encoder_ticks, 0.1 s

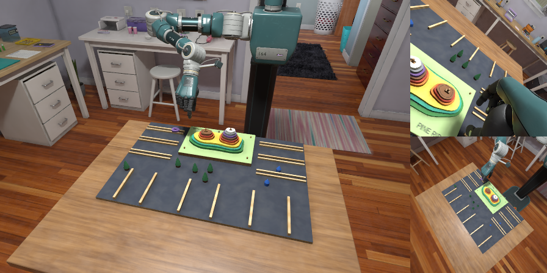R joints 111 84 -120 133 54 -61 60, 442 -267 134, 0 0 -100, 100 -2 0, 23, tips 15 20 124, 15 73 125, 6 44 74, -10 40 66, -22 39 59. Torso joints 616. Camera 1282 -30 667, -78 -17 -60, -21 98 0
3313,3001,684,3562,2657,1357,2735,23,15,20,124,15,73,125,6,44,74,-10,40,66,-22,39,59,616

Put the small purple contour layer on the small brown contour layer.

3304,3102,694,3536,2689,1404,2597,24,15,20,124,15,73,125,6,44,75,-10,39,66,-22,39,59,616
